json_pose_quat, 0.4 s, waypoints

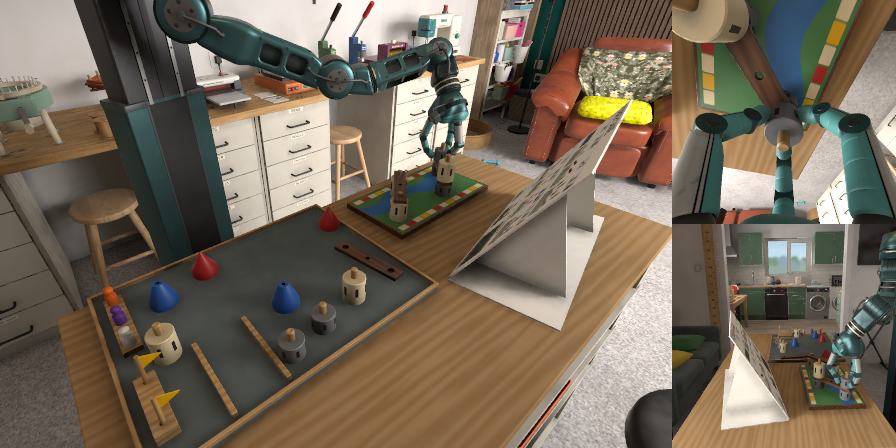R 545 371 81, 0 0 -100, -86 51 0, 35, tips 0 -25 152, 22 13 152, -23 13 152. Base. Camera 829 -546 470, -47 68 -56, 83 56 -2
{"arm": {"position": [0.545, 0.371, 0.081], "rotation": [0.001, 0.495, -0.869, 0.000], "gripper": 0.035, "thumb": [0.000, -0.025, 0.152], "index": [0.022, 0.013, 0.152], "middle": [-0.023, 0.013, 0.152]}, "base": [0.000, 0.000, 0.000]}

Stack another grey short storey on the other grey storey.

{"arm": {"position": [0.544, 0.371, 0.081], "gripper": 0.043, "thumb": [0.000, -0.031, 0.153], "index": [0.027, 0.015, 0.152], "middle": [-0.028, 0.016, 0.152]}}
